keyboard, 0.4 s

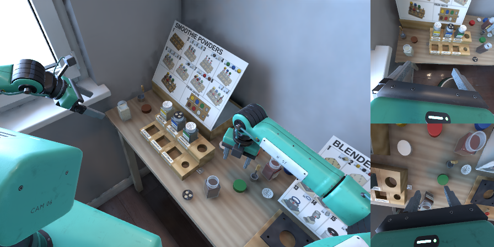R 188 688 442, 0 100 1, 87 0 -49, 62. L -293 557 570, 52 79 33, 53 0 -85, 110. Base. Camera 1624, 2 75 66, 100 -2 0

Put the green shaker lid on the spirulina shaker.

R> d17 f29 s18 q16
